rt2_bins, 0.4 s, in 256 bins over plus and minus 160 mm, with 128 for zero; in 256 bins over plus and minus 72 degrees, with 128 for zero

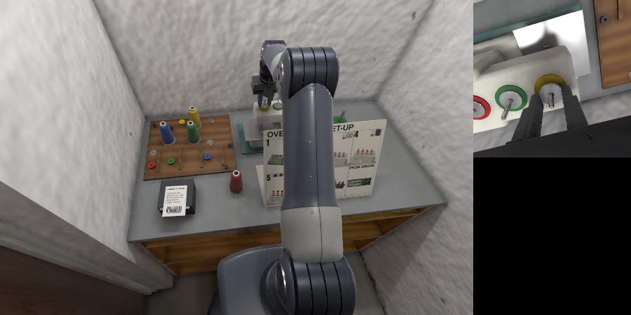R 701 -54 210, 14 0 -99, -1 100 0, 27. Base. Head -7 54. Camera 15 144 818, 58 -7 -81, -13 -99 0

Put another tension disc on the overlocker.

0 129 127 120 128 128 128 255 128 128 128 128 128
